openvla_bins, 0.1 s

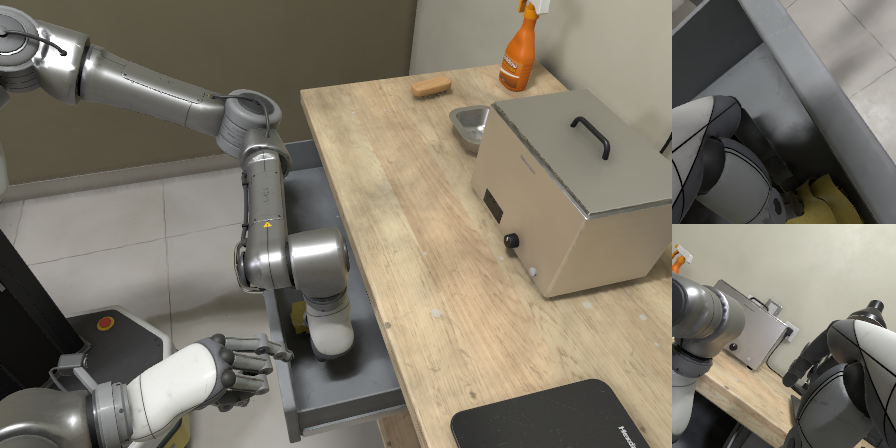R -90 179 571, 61 31 72, 68 -68 -28, 43, tips 12 10 134, 16 91 136, 7 48 80, -11 43 71. L -29 189 846, -10 17 98, -28 -95 14, 0, tips 16 -35 134, 19 -51 134, 7 -48 71, -11 -45 63. Camera 1494, 0 -69 -72

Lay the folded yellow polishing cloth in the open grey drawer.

128 128 128 128 128 128 105 128 128 128 128 128 128 128 128 128 128 128 128 128 128 128 128 128 128 30 128 132 129 128 124 128 128 128 129 128 128 129
